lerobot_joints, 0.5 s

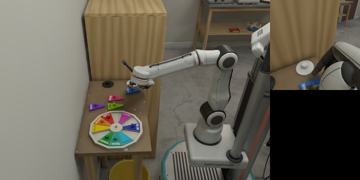R joints -10 -5 110 -82 107 125, 519 -133 55, 46 -36 -81, -62 -78 0, 14, tips 21 42 177, 22 91 178, 9 62 106, -14 58 94, -31 56 85. Torso joints 200. Camera 457 1069 881, 3 -81 -58, -100 -4 0
{"j1.pos": -10.2, "j2.pos": -4.7, "j3.pos": 109.8, "j4.pos": -82.3, "j5.pos": 106.9, "j6.pos": 124.5, "grip.pos": 10, "thumb_x.pos": 21.3, "thumb_y.pos": 41.5, "thumb_z.pos": 176.6, "index_x.pos": 21.7, "index_y.pos": 90.9, "index_z.pos": 178.2, "middle_x.pos": 9.2, "middle_y.pos": 62.2, "middle_z.pos": 105.7, "ring_x.pos": -14.2, "ring_y.pos": 57.5, "ring_z.pos": 93.7, "little_x.pos": -30.6, "little_y.pos": 55.7, "little_z.pos": 84.6, "t1.pos": 199.6}

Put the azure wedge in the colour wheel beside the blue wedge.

{"j1.pos": -10.3, "j2.pos": -4.1, "j3.pos": 110.2, "j4.pos": -82.7, "j5.pos": 106.8, "j6.pos": 125.7, "grip.pos": 10, "thumb_x.pos": 21.4, "thumb_y.pos": 41.4, "thumb_z.pos": 176.6, "index_x.pos": 21.4, "index_y.pos": 91.1, "index_z.pos": 178.1, "middle_x.pos": 9.1, "middle_y.pos": 62.4, "middle_z.pos": 105.0, "ring_x.pos": -14.3, "ring_y.pos": 57.6, "ring_z.pos": 93.2, "little_x.pos": -29.8, "little_y.pos": 56.0, "little_z.pos": 84.0, "t1.pos": 199.7}
